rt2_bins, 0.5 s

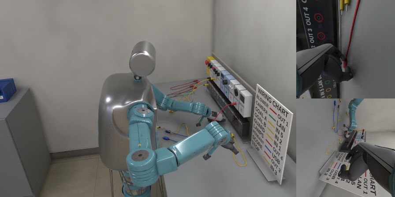R 442 -335 228, 67 1 -75, -1 100 0, 12, tips 18 28 106, 17 66 107, 7 43 74. L 548 242 1, 19 65 -74, -96 28 0, 12, tips 17 -28 106, 18 -66 107, 6 -44 74. Base. Camera 79 -1206 921, 3 90 -44, 99 -8 -9

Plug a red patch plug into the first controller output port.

0 128 128 128 128 128 128 224 128 128 128 128 128 128 128 128 128 128 128 128 128 128 128 243 128 124 128 128 131 128 128 128 128 128 128 128
